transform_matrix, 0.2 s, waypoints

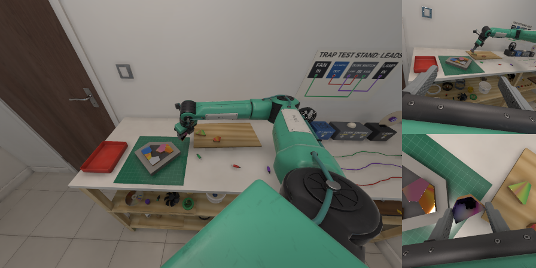R 622 -319 963, 39 -5 -92, 11 -99 11, 58. L 363 392 1134, 43 -90 -7, -90 -43 2, 110. Base. Head -37 41. Camera 120 -51 1453, 60 -46 -66, -61 -79 0
right matrix: 0.912 0.112 0.395 0.622 0.145 -0.988 -0.054 -0.319 0.384 0.106 -0.917 0.963; gripper: 0.058
left matrix: 0.044 -0.903 0.427 0.363 -0.057 -0.429 -0.902 0.392 0.997 0.015 -0.071 1.134; gripper: 0.110
base: 0.000 0.000 0.000
head: -0.653 0.714

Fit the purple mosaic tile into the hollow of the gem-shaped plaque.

right matrix: 0.961 0.001 0.276 0.622 0.004 -1.000 -0.009 -0.265 0.276 0.010 -0.961 0.956; gripper: 0.048
left matrix: 0.043 -0.903 0.427 0.364 -0.057 -0.429 -0.902 0.392 0.997 0.015 -0.070 1.134
